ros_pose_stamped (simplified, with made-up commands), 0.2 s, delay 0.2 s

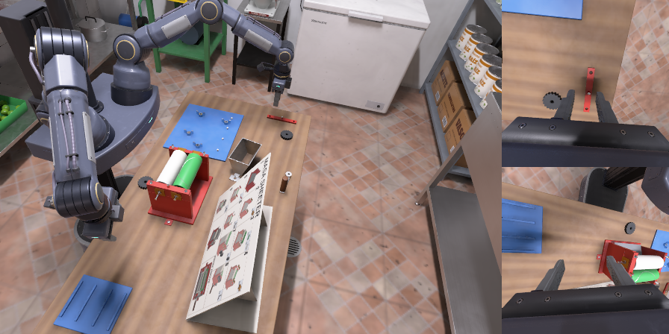R 364 -457 202, -11 34 -93, -27 89 36, 72. L 622 350 101, 0 0 -100, -5 100 0, 36. Base. Camera 766 -819 933, -13 67 -73, 96 27 8
right_pose: {position: {x: 0.3636, y: -0.4572, z: 0.2018}, orientation: {x: 0.146, y: -0.972, z: -0.180, w: 0.032}}
right_gripper: {position: 0.0725}
left_pose: {position: {x: 0.6219, y: 0.3496, z: 0.1011}, orientation: {x: -0.023, y: 1.000, z: 0.000, w: 0.000}}
left_gripper: {position: 0.0361}
base: {forward: 0.0000, left: 0.0000, turn_left: 0.000}

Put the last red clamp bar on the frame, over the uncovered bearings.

right_pose: {position: {x: 0.3547, y: -0.4895, z: 0.2050}, orientation: {x: 0.168, y: -0.962, z: -0.210, w: 0.038}}
left_pose: {position: {x: 0.6410, y: 0.3623, z: 0.0848}, orientation: {x: -0.022, y: 1.000, z: 0.001, w: 0.002}}
